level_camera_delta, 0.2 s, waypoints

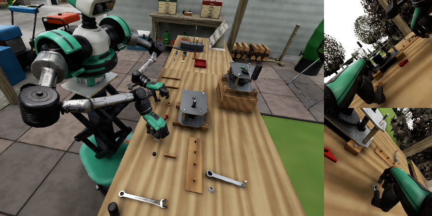R 4 583 514, -7 98 -17, 93 0 -36, 11, tips 18 28 106, 18 66 108, 6 43 74, -10 40 66, -22 39 60. L 41 561 777, 54 80 -26, -71 60 36, 25, tips 16 -19 106, 16 -75 107, 6 -43 75, -10 -40 66, -21 -39 60. Base. Camera 1447, 3 62 78, 100 -5 0

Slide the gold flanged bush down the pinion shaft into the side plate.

R500500499504497499501t500500500i500499500m500500500r500501500l501500500 L505501503503504513500t500500500i500500500m500500500r500500500l501500500 B500500500
